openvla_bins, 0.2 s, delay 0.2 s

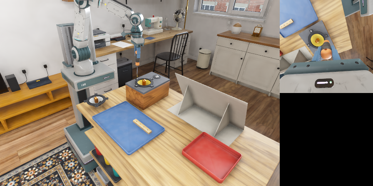R -17 -252 1151, 1 85 53, -37 -49 79, 31. Base. Camera 718, 0 -85 -53

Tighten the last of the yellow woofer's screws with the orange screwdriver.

128 128 127 130 159 148 50 128 128 128
